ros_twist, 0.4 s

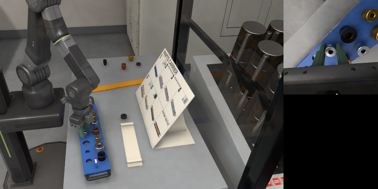R 290 -322 37, 0 0 -100, 57 82 0, 25. Base. Camera 370 -1166 824, 16 80 -58, 98 -18 2

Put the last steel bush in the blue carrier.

twist: {linear: {x: -0.001, y: 0.000, z: -0.005}, angular: {x: 0.00, y: 0.00, z: 0.00}}
gripper: {position: 0.045}
cmd_vel: {linear: {x: 0.000, y: 0.000}, angular: {z: 0.000}}
